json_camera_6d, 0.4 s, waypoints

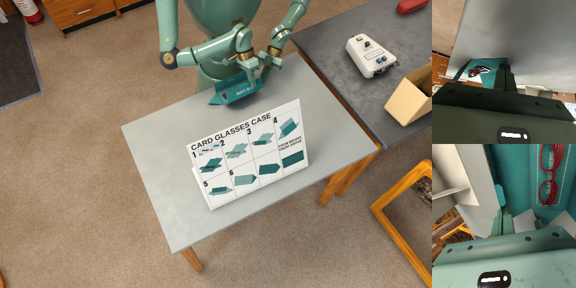R 155 -250 1374, 28 79 54, -37 -43 82, 1. L 209 -286 1487, -33 86 39, 83 46 -31, 0. Base. Camera 1201, -6 -47 -88
{"right": {"position": [0.155, -0.250, 1.374], "rotation": [-0.888, 0.427, -0.171, -0.366, -0.432, 0.824], "gripper": 0.001}, "left": {"position": [0.209, -0.286, 1.487], "rotation": [0.442, -0.227, 0.868, 0.835, 0.458, -0.305], "gripper": 0.000}, "base": [0.000, 0.000, 0.000]}

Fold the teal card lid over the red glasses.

{"right": {"position": [0.155, -0.249, 1.378], "rotation": [-0.888, 0.427, -0.172, -0.344, -0.365, 0.865], "gripper": 0.003}, "left": {"position": [0.209, -0.284, 1.493], "rotation": [0.447, -0.242, 0.861, 0.834, 0.460, -0.303], "gripper": 0.000}, "base": [0.000, 0.000, 0.000]}
